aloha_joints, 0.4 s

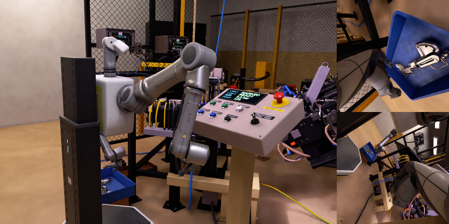R joints -31 128 -72 129 42 70 -50, 193 -478 736, 55 20 -81, 9 95 30, 0, tips 23 48 87, 19 52 135, 7 47 80, -11 43 71. L joints 17 58 -92 95 7 -79 68, 283 514 360, -46 70 -55, -85 -17 49, 49, tips 11 -6 134, 16 -96 136, 7 -47 80, -11 -43 71. Torso joints 528. Camera -591 -1315 1234, 60 77 -21, 79 -61 2
[0.300, 1.008, -1.598, 1.660, 0.117, -1.382, 1.189, 0.48, 0.011, -0.006, 0.134, 0.016, -0.096, 0.136, 0.007, -0.047, 0.080, -0.011, -0.043, 0.071, -0.540, 2.239, -1.261, 2.248, 0.731, 1.219, -0.867, 0.00, 0.023, 0.048, 0.087, 0.019, 0.052, 0.135, 0.007, 0.047, 0.080, -0.011, 0.043, 0.071, 0.528]

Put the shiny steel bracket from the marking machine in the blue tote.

done
